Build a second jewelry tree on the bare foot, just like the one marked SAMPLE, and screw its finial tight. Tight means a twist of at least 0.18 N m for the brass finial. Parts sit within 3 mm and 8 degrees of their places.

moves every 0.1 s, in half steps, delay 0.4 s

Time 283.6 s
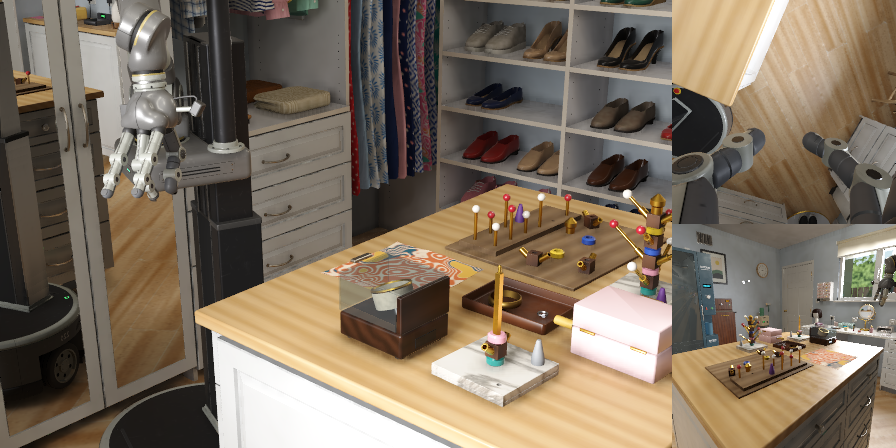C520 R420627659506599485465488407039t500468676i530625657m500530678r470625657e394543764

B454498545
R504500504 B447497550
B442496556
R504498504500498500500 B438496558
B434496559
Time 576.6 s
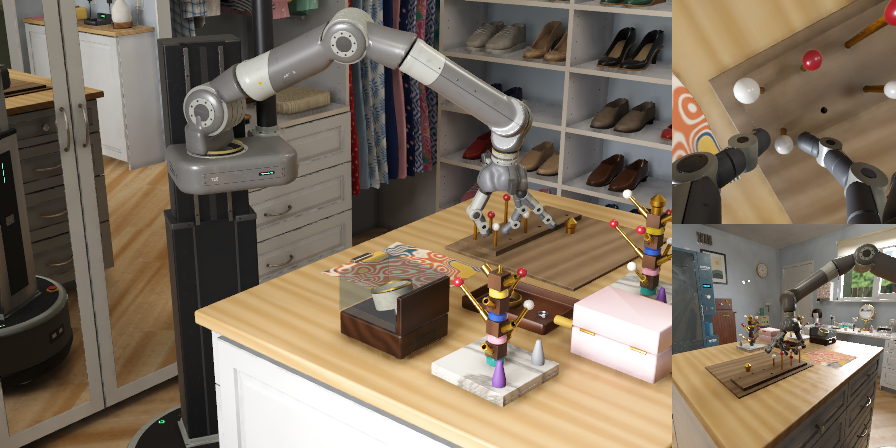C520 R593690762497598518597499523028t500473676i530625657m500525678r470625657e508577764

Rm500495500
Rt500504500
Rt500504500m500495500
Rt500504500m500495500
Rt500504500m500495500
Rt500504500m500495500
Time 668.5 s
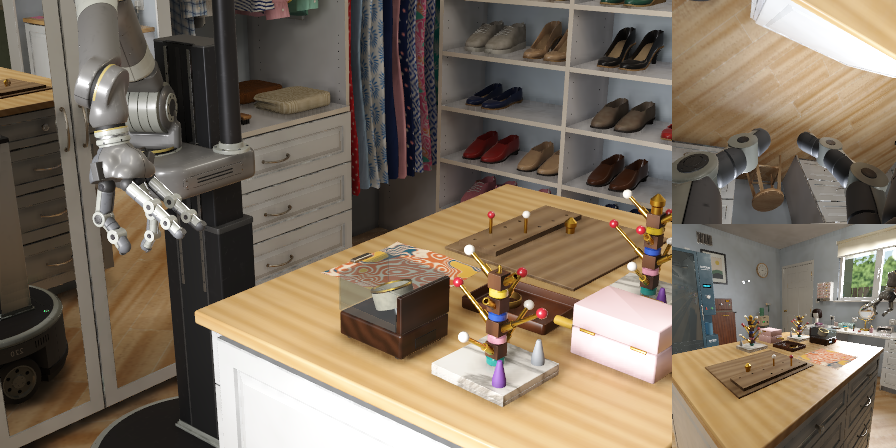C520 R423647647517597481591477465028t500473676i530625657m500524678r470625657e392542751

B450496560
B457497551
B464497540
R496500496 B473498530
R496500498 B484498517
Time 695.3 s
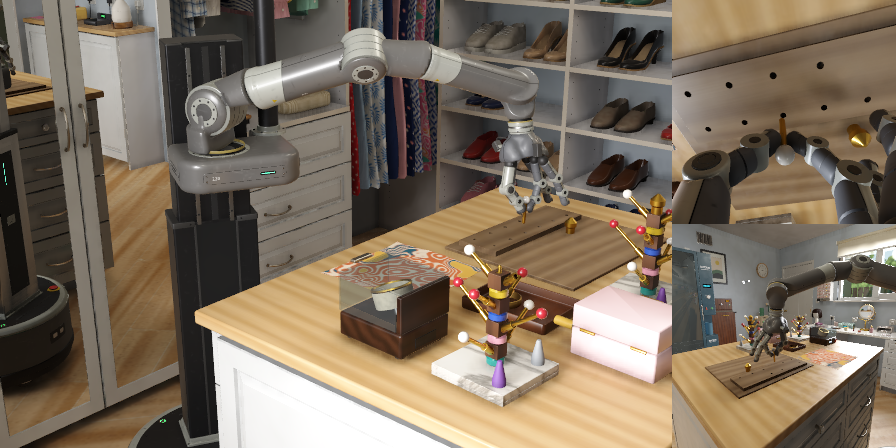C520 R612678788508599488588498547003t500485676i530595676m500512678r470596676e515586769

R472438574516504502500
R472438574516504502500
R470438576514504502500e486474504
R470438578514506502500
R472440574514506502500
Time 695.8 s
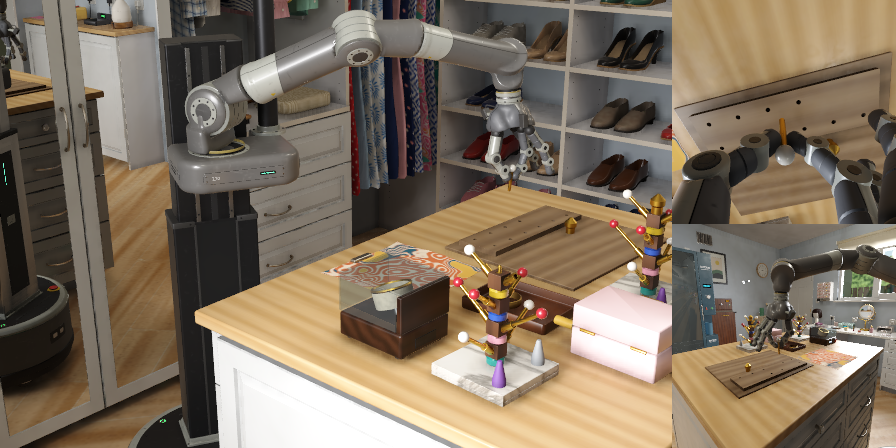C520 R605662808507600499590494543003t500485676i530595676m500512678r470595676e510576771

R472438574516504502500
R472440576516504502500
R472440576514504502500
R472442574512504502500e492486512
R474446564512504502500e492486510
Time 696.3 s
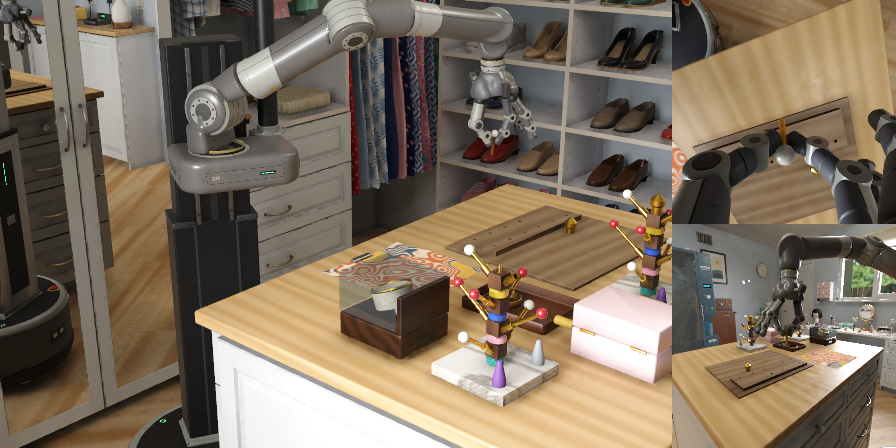C520 R598646827506599510592490538003t500485676i530595676m500512678r470595676e506568773

R478454554510502502500e492486512
R486468538506502500500e496492510
R492482524
R496492510502500500500
hold
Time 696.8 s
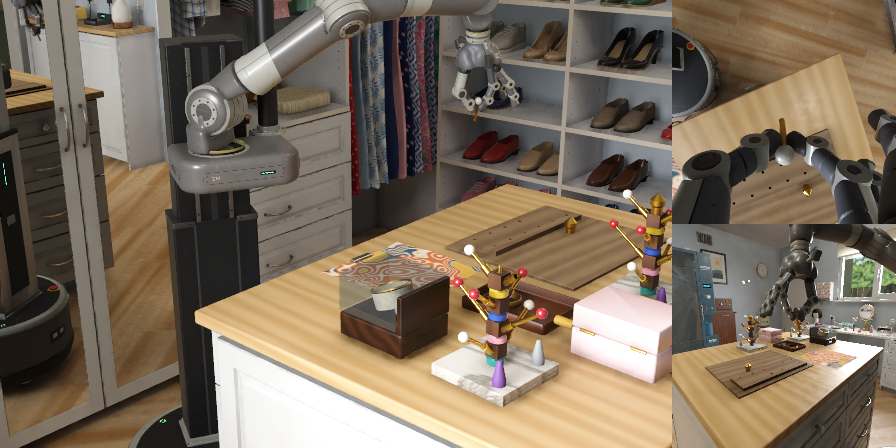C520 R590631846505597522594487533003t500485676i530595676m500512678r470595676e504563777

hold
hold
B500500499
B496500493
B489500481
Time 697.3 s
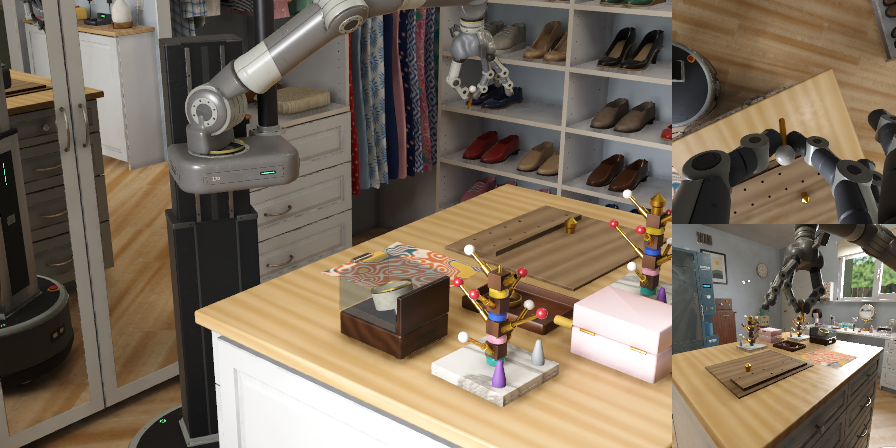C520 R588627851506597524594487532003t500485676i530595676m500512678r470595676e503562778

R500498498 B481501467
B473501455
B467502446
R498500502 B463502437
B460502431
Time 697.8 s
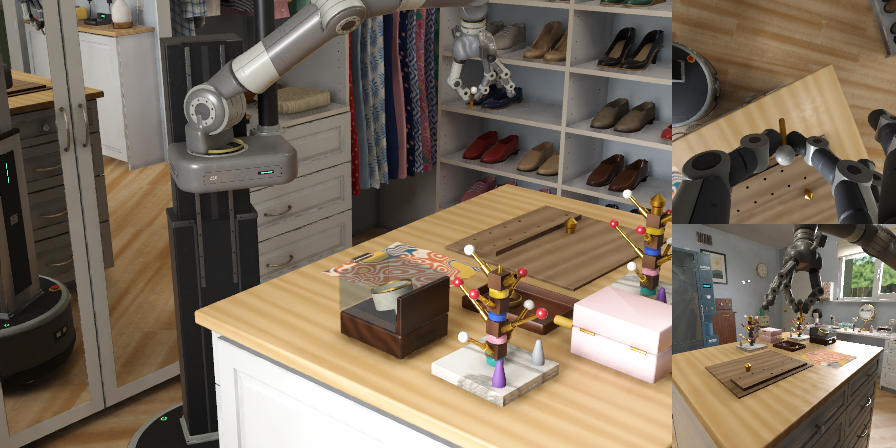C520 R589627844508597523596487525003t500485676i530595676m500512678r470595676e500562778

R500500498 B457503427
B457503426
B458503430
B461502434
B465502441
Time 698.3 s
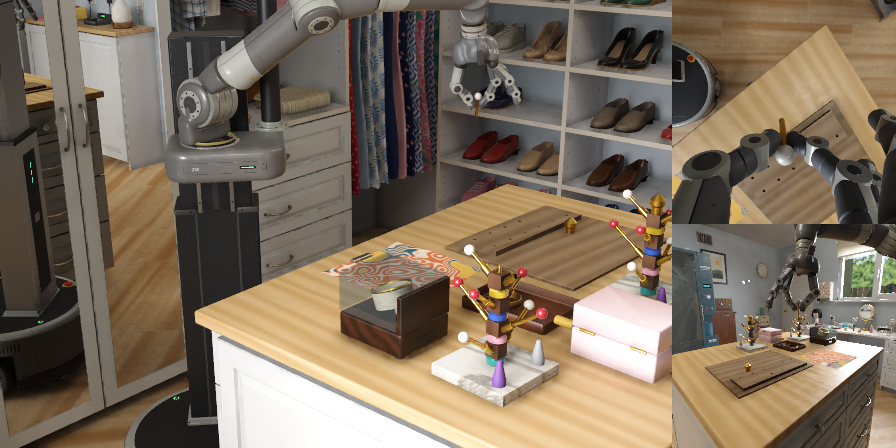C520 R588627821513597521599487500003t500485676i530595676m500512678r470595676e485562780

B471502450
B477501462
R500500502 B485501475
B493501487
R500498502 B502500493
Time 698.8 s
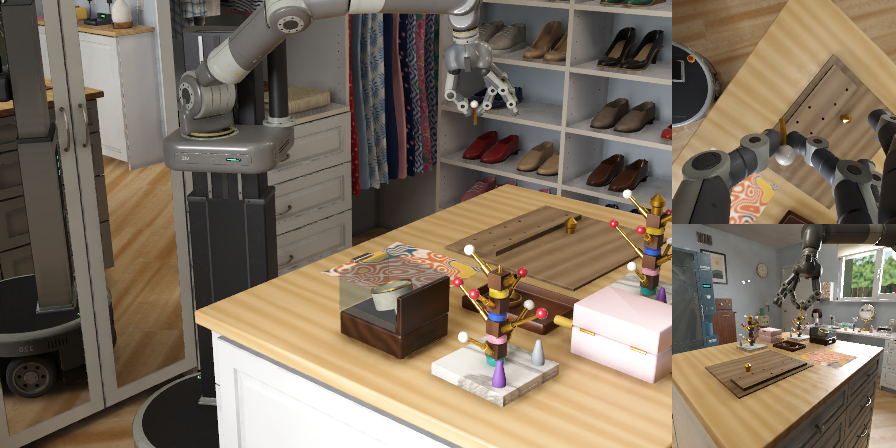C520 R583627804517597517597487479003t500485676i530595676m500512678r470595676e472562786

B511500486
B521500473
R496500492 B531499460
R496500492 B540499449
B547498441
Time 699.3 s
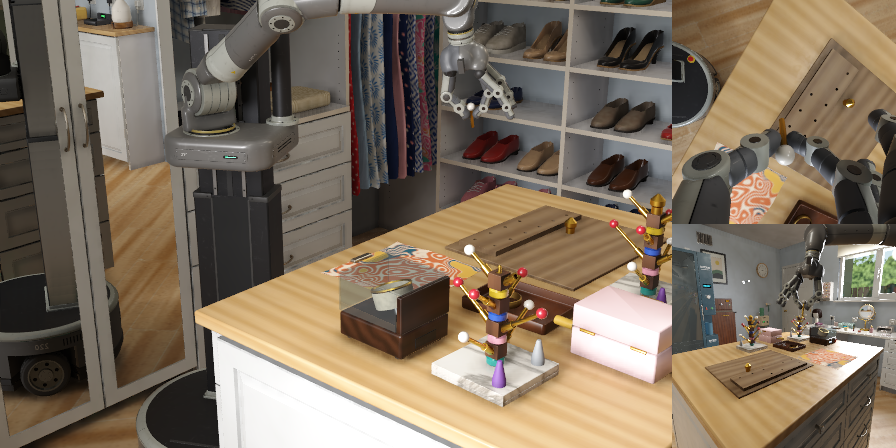C520 R580627797518597516595487473003t500485676i530595676m500512678r470595676e468562786

R496498498 B553497433
B558496428
R496498498 B561496425
B562496424
B562495424
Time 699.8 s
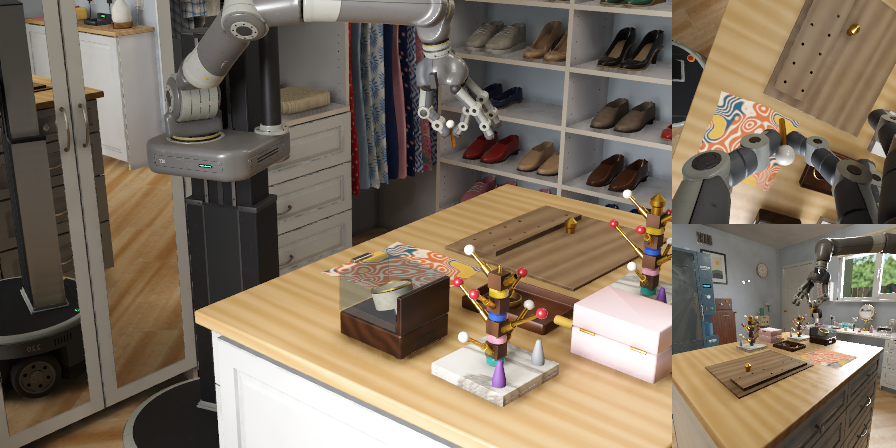C520 R557627745521597512588487455003t500485676i530595676m500512678r470595676e445562757

B560496426
B556496433
B550497439
B543497448
B536498457
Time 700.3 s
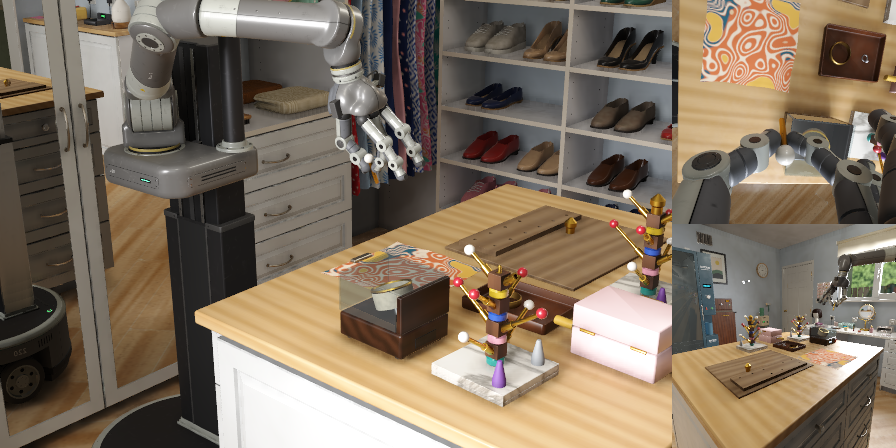C520 R504627680524597506572487431003t500485676i530595676m500512678r470595676e401562723

R502500504 B527498469
R506500506 B517499481
hold
R508498504 B503499503
B507499509
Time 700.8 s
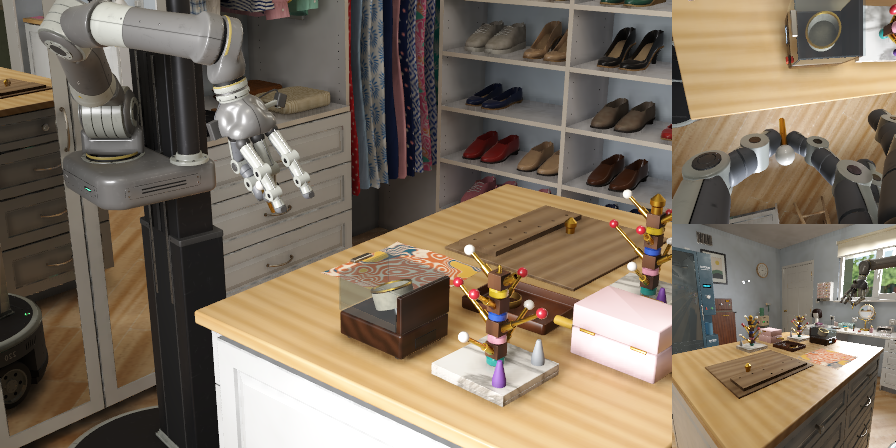C520 R459627646525597501557487419003t500485676i530595676m500512678r470595676e368562709

B514499516
B520500524
R500500500 B525500532
R504500504 B531500537
B536501543
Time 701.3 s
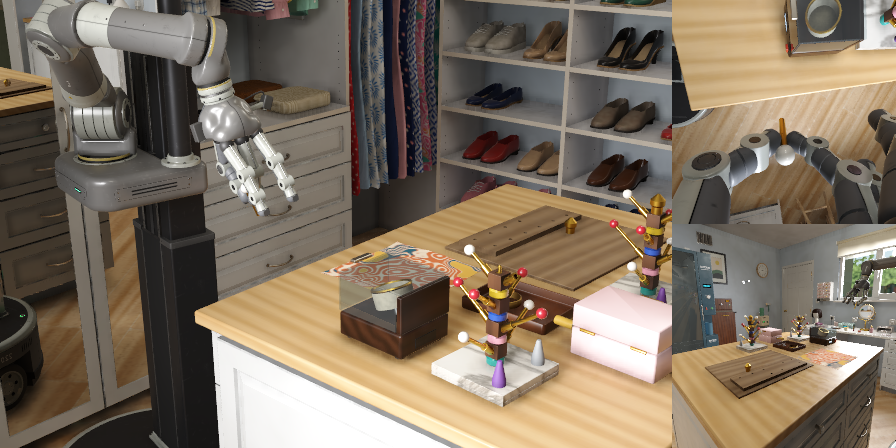C520 R459627645524597502559487420003t500485676i530595676m500512678r470595676e365562706

R496500498 B541501550
B546502555
Rt500506498m500488495 B550503561
R500500500 B554503564
B558504567
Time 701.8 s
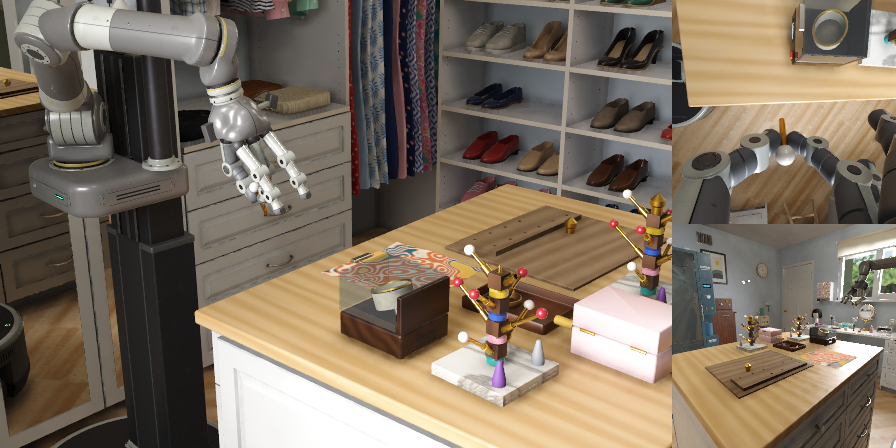C520 R465627648524597505569487429003t500485676i530595676m500512678r470595676e363562694

B562504572
R502500502 B565505574
B567505577
B569506578
B570506579
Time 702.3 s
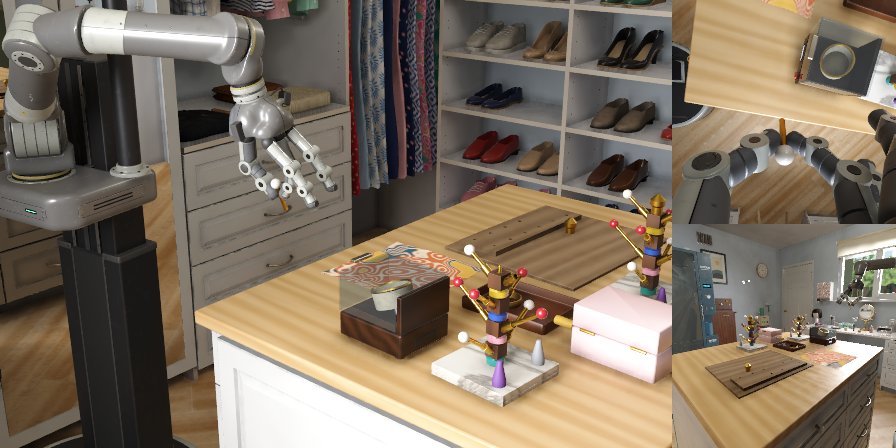C520 R475627654522597511584487448003t500485676i530595676m500511678r470595676e365562674

B572506579
B573506580
B573506581
B572506580
B571506578
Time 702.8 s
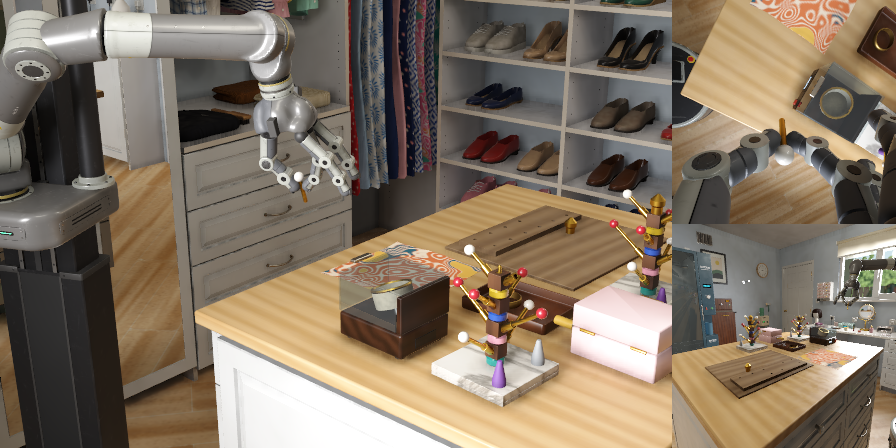C520 R484627665518597517596487475003t500485676i530595676m500511678r470595676e373562651

B571506577
B569506575
B567505573
B564505569
B561505567
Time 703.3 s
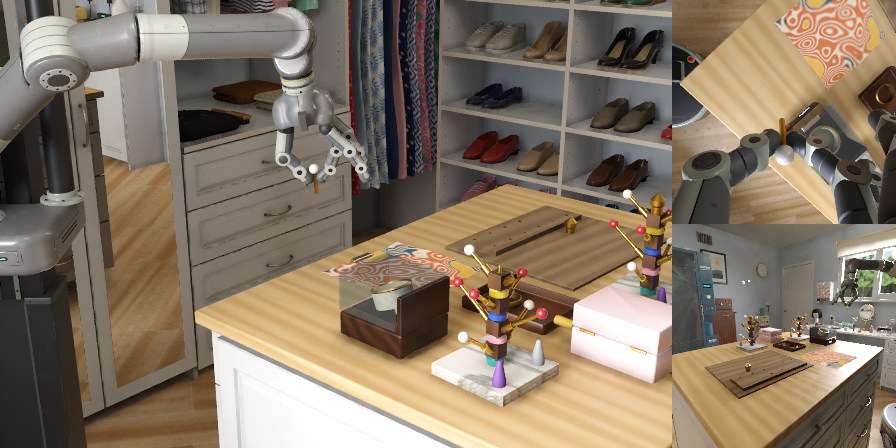C520 R490627677512597521599487506003t500485676i530595676m500511678r470595676e388562630

B557504563
R500500500 B553504557
B550504555
B546503549
B541503542
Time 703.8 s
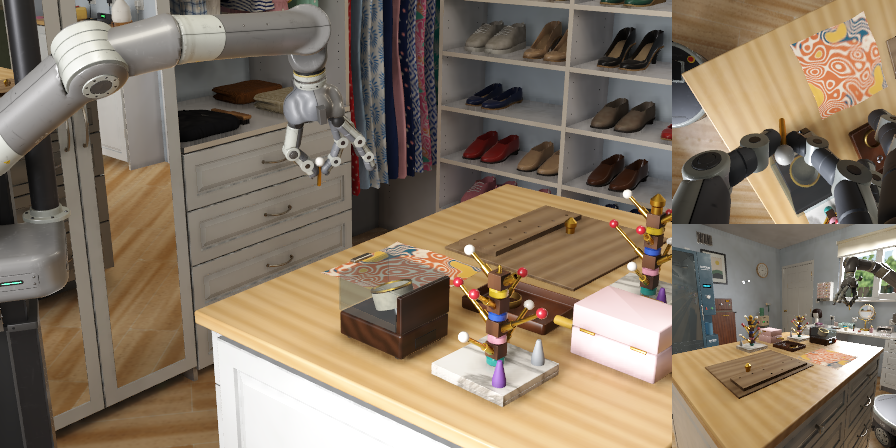C520 R491627689506597524594487533003t500485676i530595676m500511678r470595676e407562616

R500498498 B535502537
B530502530
B525502523
B519501517
R500500496 B513501510
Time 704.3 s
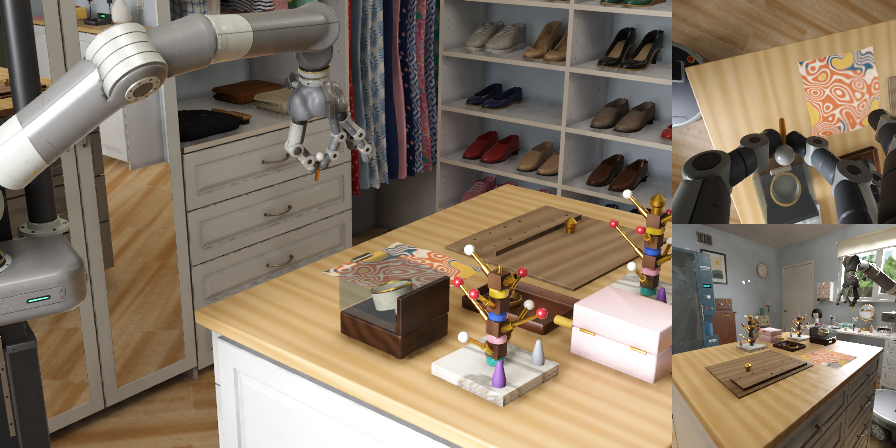C520 R490627698501597524585487550003t500485676i530595676m500511678r470595676e421562610

B508501506
B504501503
B506501505
B515501512
B525501517
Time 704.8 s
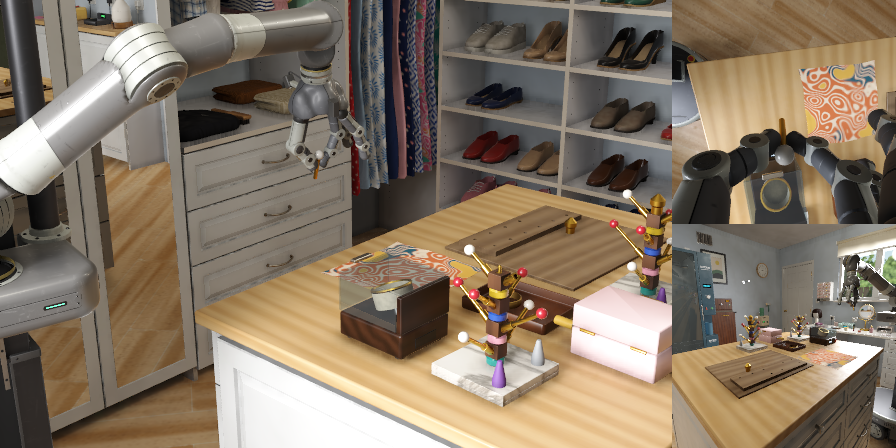C520 R490627699499597524582487556003t500485676i530595676m500511678r470595676e427562607

B535501517
B543501520
B550501525
R500500502 B556501530
B561502534
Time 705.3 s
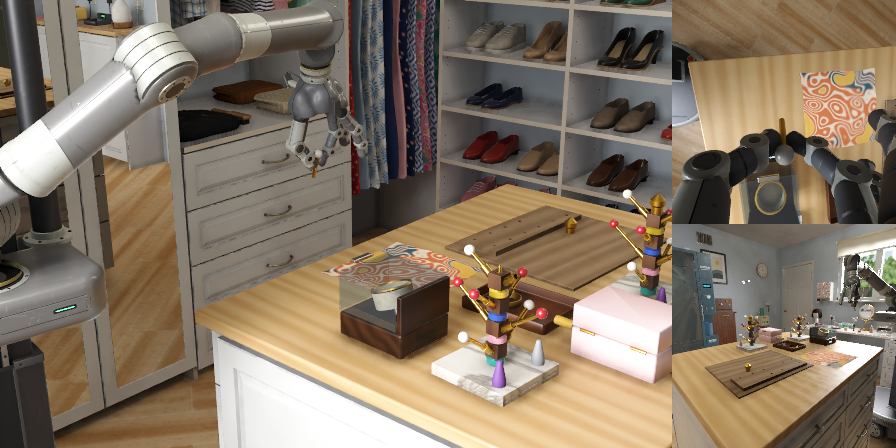C520 R491627700497597524577487562003t500485676i530595676m500511678r470595676e434562604

B564502538
B566502538
B567501539
B566501540
B563501541
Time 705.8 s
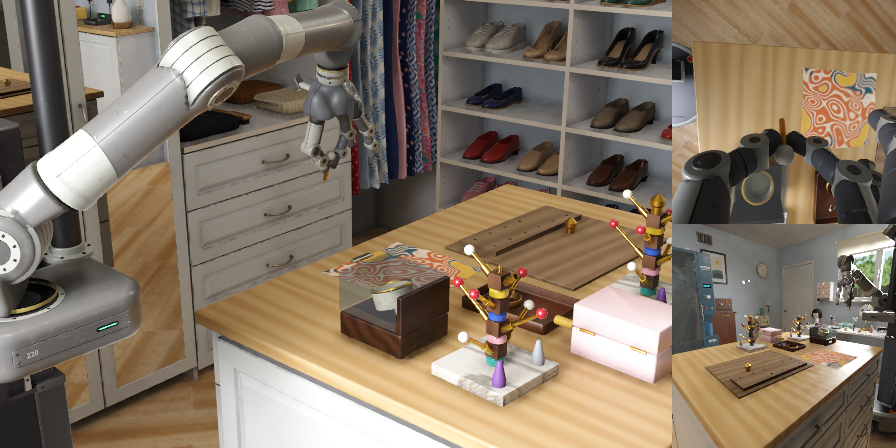C520 R498627696494597524567487573003t500485676i530595676m500511678r470595676e455562593

B559501539
B553501535
B547501531
B539500527
B531500521
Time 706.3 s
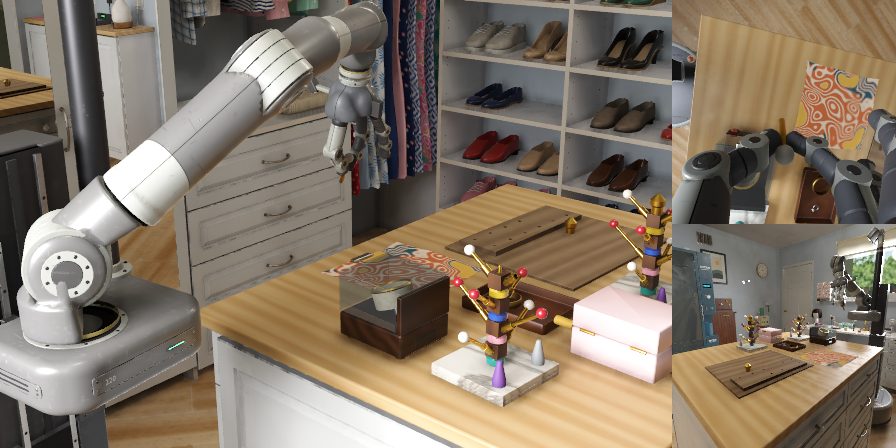C520 R507627692490597522555487582003t500485676i530595676m500511678r470595676e480562583

B522500516
R498498500 B512500510
hold
hold
hold
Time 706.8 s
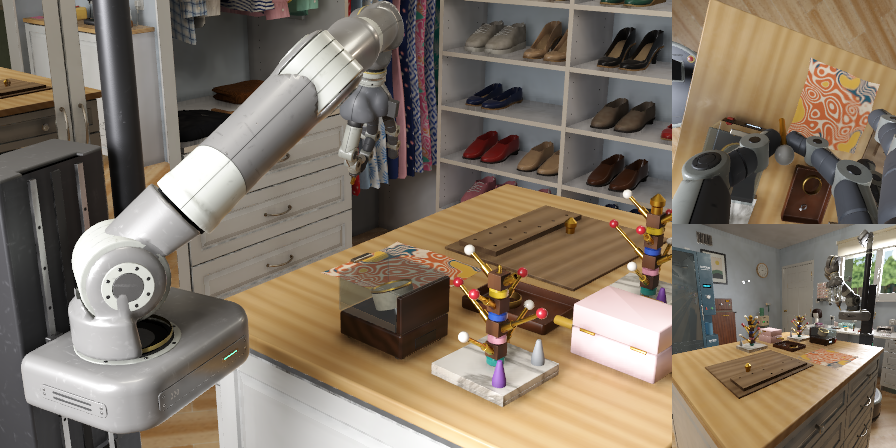C520 R511627691488597522549487586003t500485676i530595676m500511678r470595676e495562580

hold
hold
hold
R508492488502500502500 B500500500
R522486472
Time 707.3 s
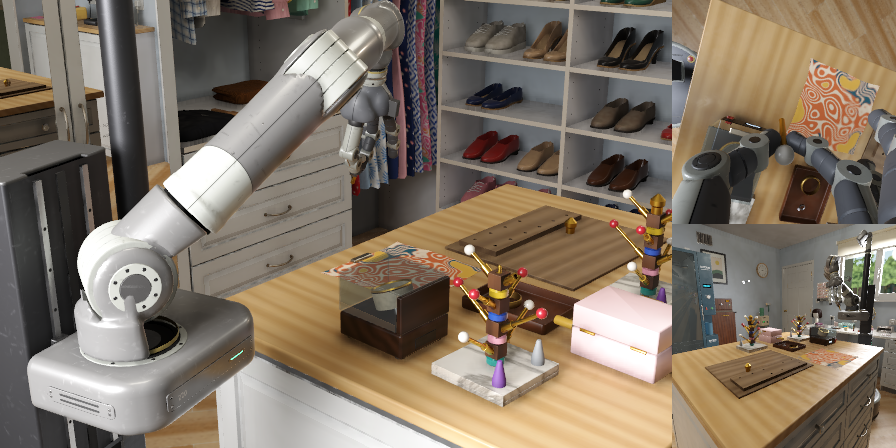C520 R511627691488597522548487587003t500485676i530595676m500511678r470595676e496562580

R540484450506502504500
R552488434508502508500
R565492420508504510500
R569496414510504510500e529506416
R569502412510502510500e529512414
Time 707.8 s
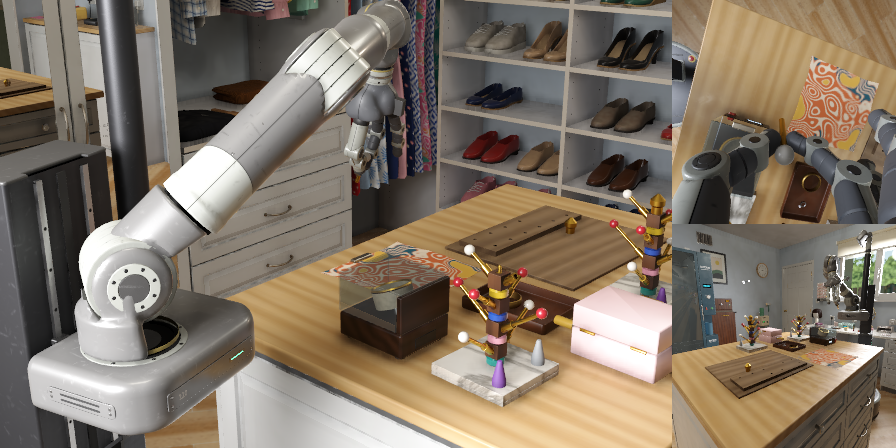C520 R517624684486596525549485586003t500485676i530595676m500511678r470595676e497560574

R569506412510502510500e525516420
R569508414510504510500e522520424
R569512414510504510500
R571516414510504512500
R569518414510504512500
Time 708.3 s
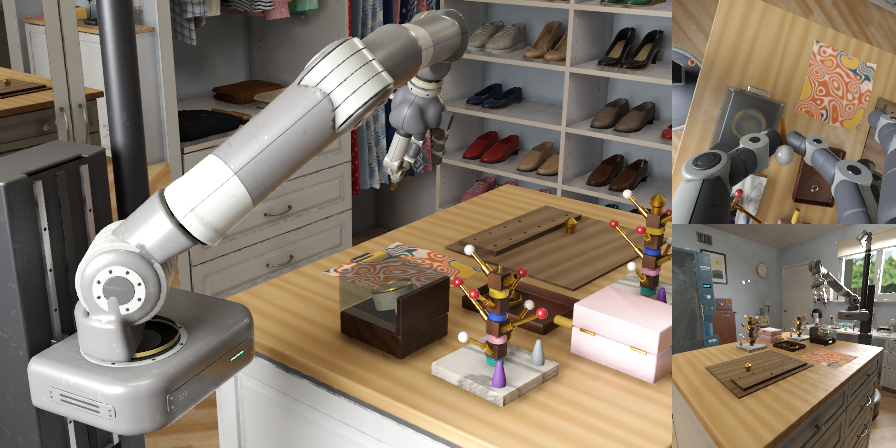C520 R536624660479591534553481582003t500485676i530595676m500511678r470595676e504562551

R569520414510504512500
R569524414510504510500e520544448
R569526416512504510500
R567530418510502510500
R565532418510502510500
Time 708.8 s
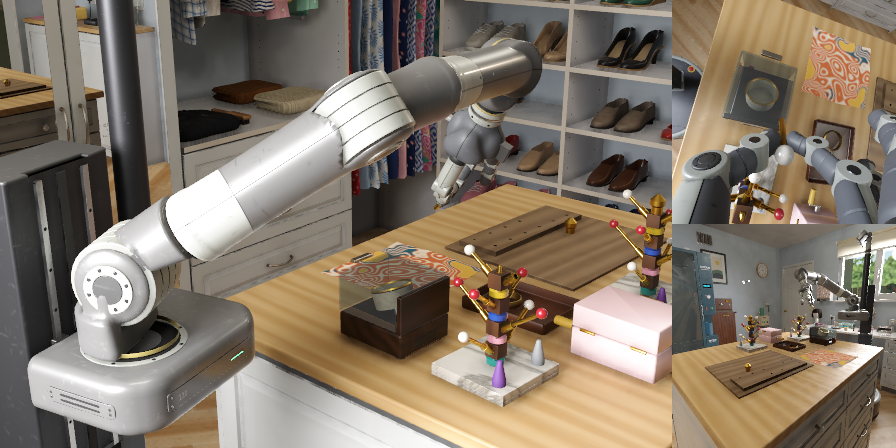C520 R553628639472585544558479579003t500485676i530595676m500511678r470595676e509569533

R565534418510504510500
R563538420508504510500
R558540426508502508500e520554492
R546536444506502506500e516550496
R532532460504502504500
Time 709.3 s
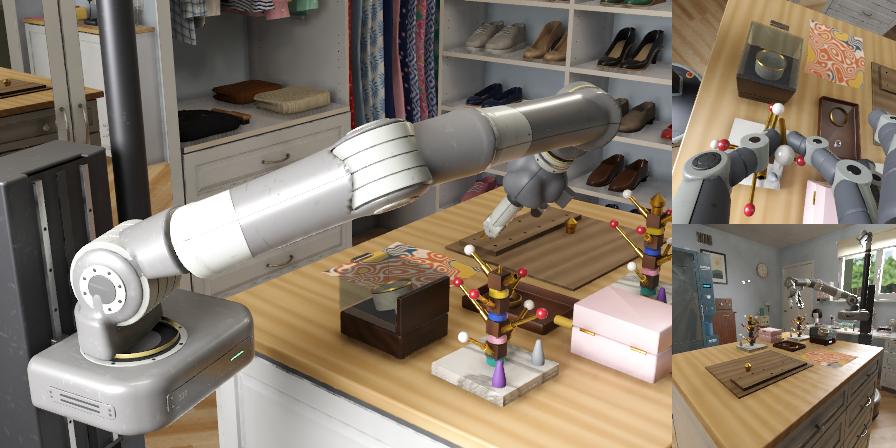C520 R573637614465576554563476574003t500485676i530595676m500511678r470595676e514582523

R512524484
R496514504500500500500
R494508508
hold
hold
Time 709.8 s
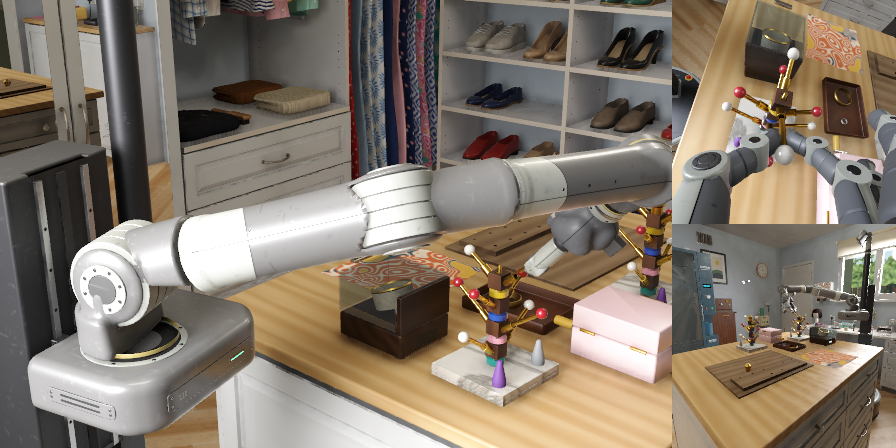C520 R582645603462572558565476572003t500485676i530595676m500511678r470595676e518594521

R498498500
hold
hold
R500500502498498500500
R500500506498496500500
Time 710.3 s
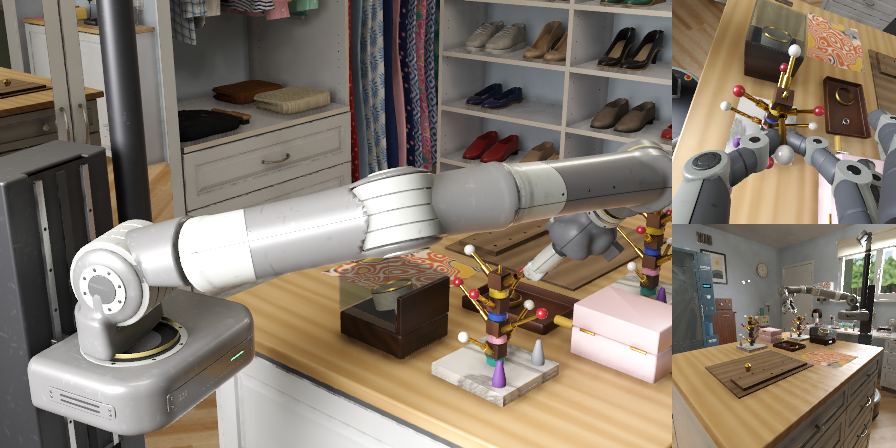C520 R581646604463572558565476572003t500485676i530595676m500511678r470595676e518594521

R498504508
R496506506
R496506504
R496504504
R496504504
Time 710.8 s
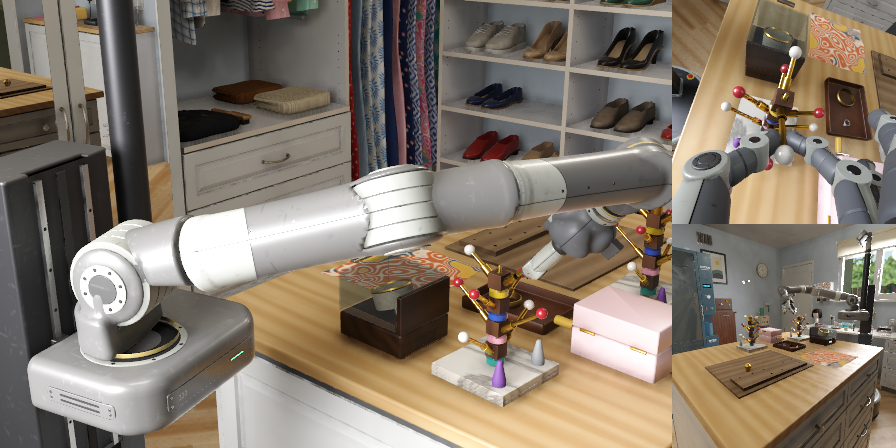C520 R581647605462573557564476573003t500485676i530595676m500511678r470595676e519594523

R496502504
R496502502
R498500500500500498500
hold
hold
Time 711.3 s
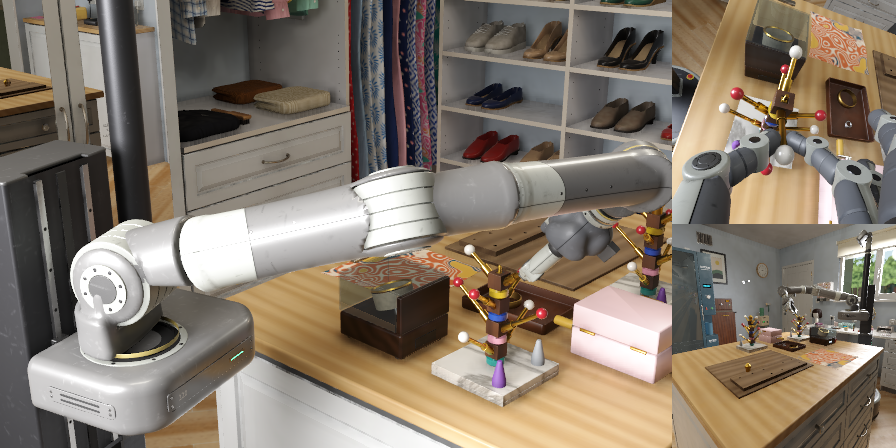C520 R580648606461573557564477573003t500485676i530595676m500511678r470595676e519594522

R496504504498502500500
R492508508498502498500
R490510508
R492512506502500500500
R494510506
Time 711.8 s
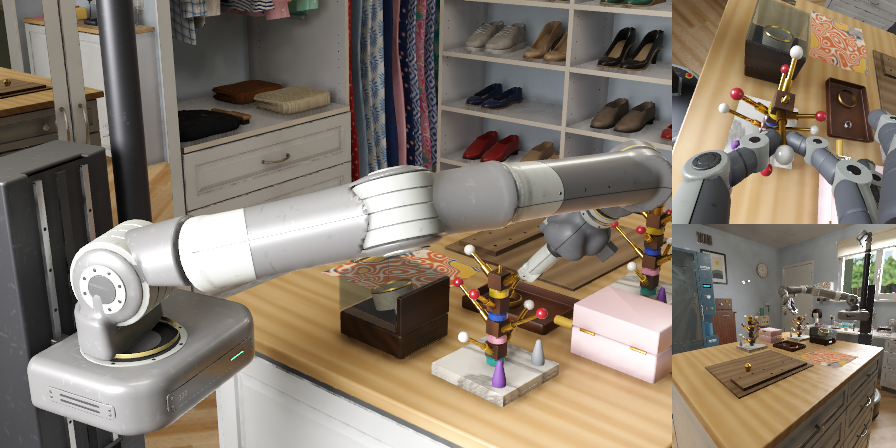C520 R580649607463574557564477573003t500485676i530595676m500511678r470595676e518593522

R496506504
R496502502
hold
hold
hold
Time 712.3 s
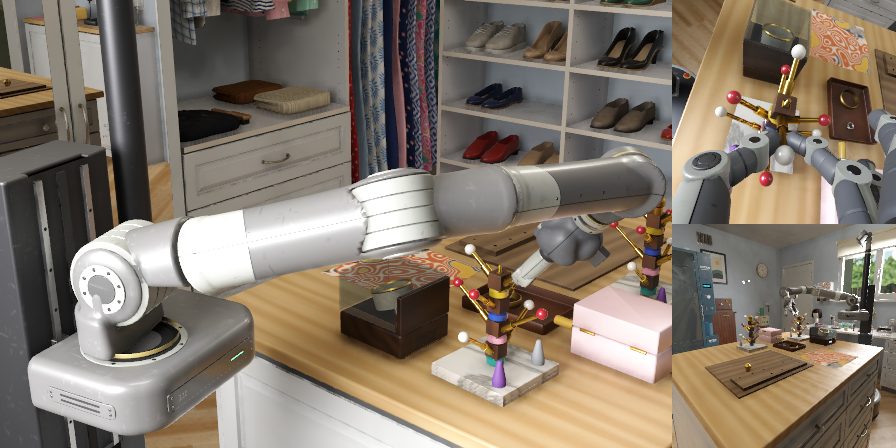C520 R578651608463573557564476573003t500485676i530595676m500511678r470595676e518594520

Rt500503499m500494498
Rt500499500m500499500
Rt500498500m500502500
Rt500497500m500503500
Rt500496500m500504500
Rt500492500i500509496m500509500r500509496
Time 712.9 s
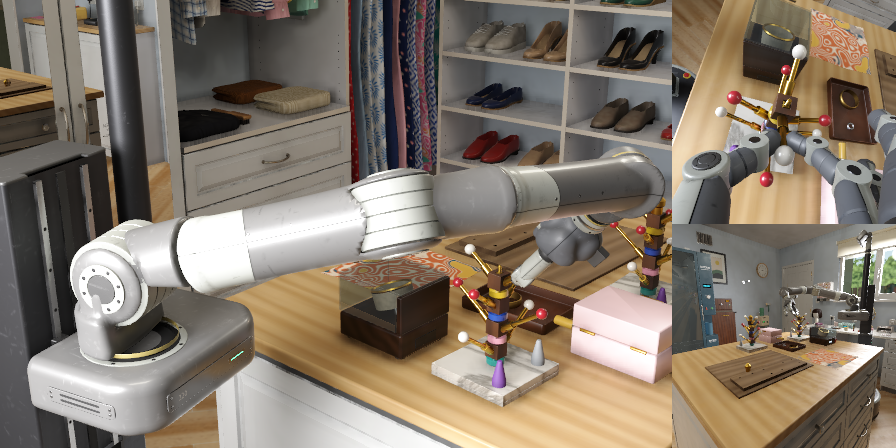C520 R578651608463573557564476573004t500485676i530595676m500512678r470595676e518594520

Rt500491500i500519490m500510500r500517491
Ri500520489r500517491
Ri500516489r500516489
Ri500511491r500515489
R500500500i500505495r500512491
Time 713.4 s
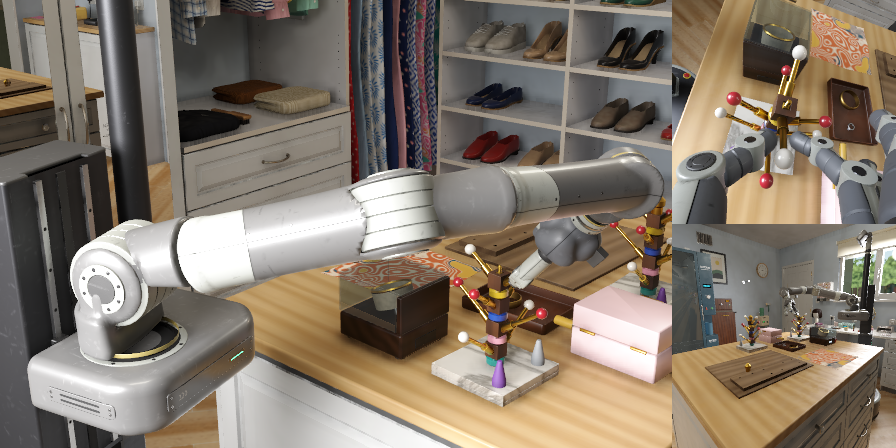C520 R578651609463573557564476573022t500476676i530607670m500521678r470605671e518594520

Ri500509493
Rr500503497
hold
hold
R506492494i500503497r500504496
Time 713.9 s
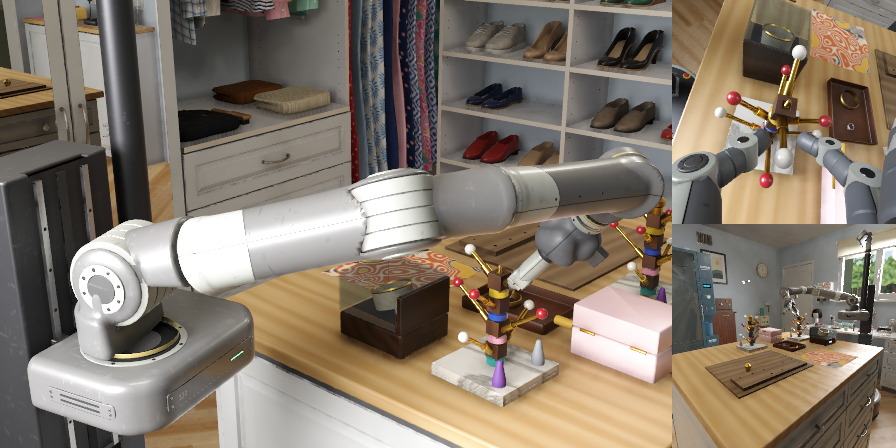C520 R578651609463573557564476573027t500474676i530616664m500524678r470623658e518594520

R512482486500498498500
R508474486498492494500
R498470492494484490500i500504496
R488464496492478486500
R482460498490474482500
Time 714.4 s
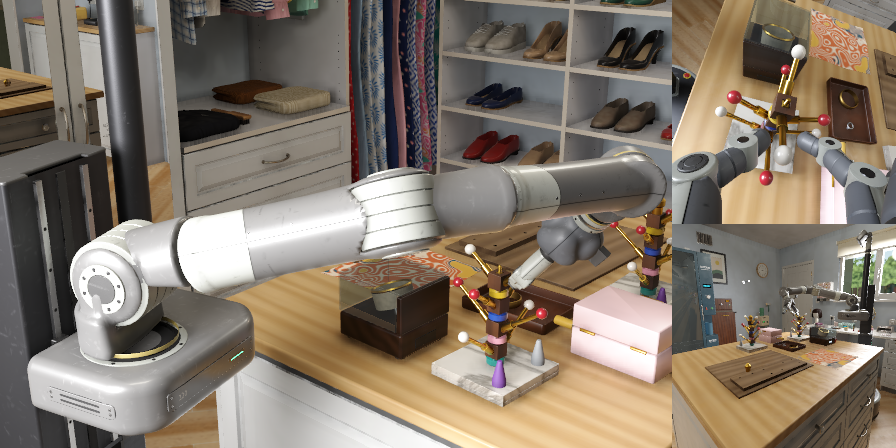C520 R579650607463573557564475573027t500473676i530622659m500524678r470622660e518593520

R476462498490472480500
R472466500490472480500
R468472502488472482500e482460506
R464476502488472482500
R460486502490472482500
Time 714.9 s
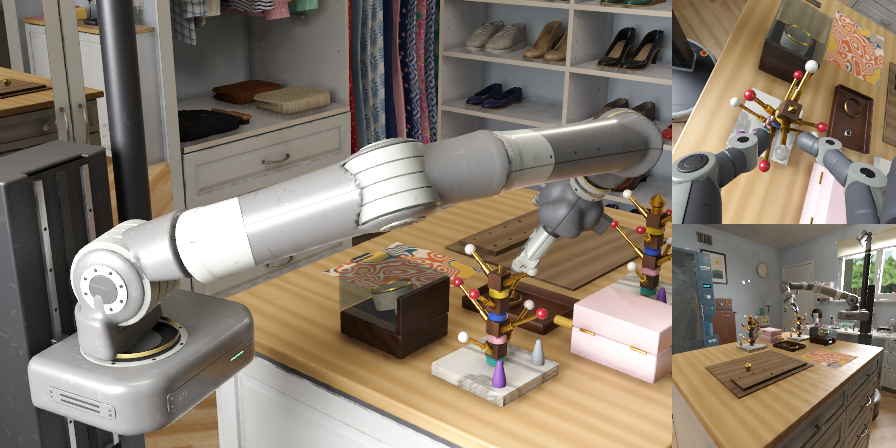C520 R575639606464583542540473587027t500473676i530622660m500524678r470622660e515583525

R456496502490472482500t500496500m500504500
R460504500490476484500t500494500m500506500
R466508500492480486500
R476506498496486490500
R484500498498492494500
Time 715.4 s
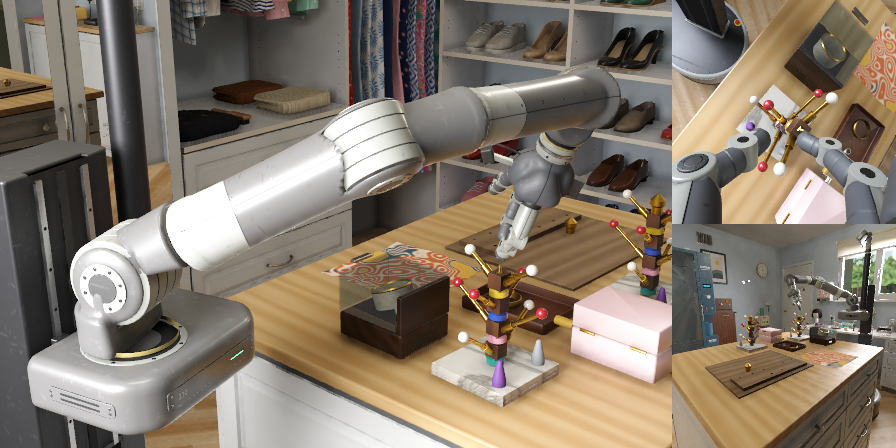C520 R565636606471592525511477597030t500472676i530622659m500526678r470622660e510572525

hold
R498500500
hold
hold
hold
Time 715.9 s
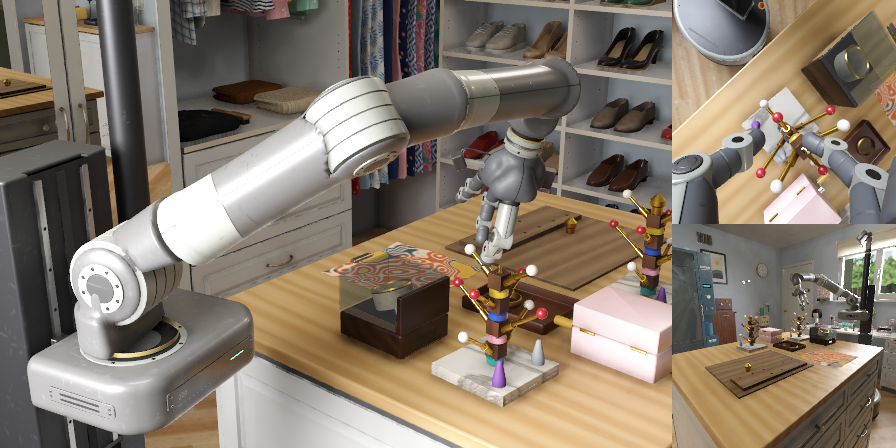C520 R560637605476595520500480598039t500468676i530622659m500530678r470622660e506567523

B495500496
B486500490
B477500483
B468501477
B459501470
R498500498 B452501466
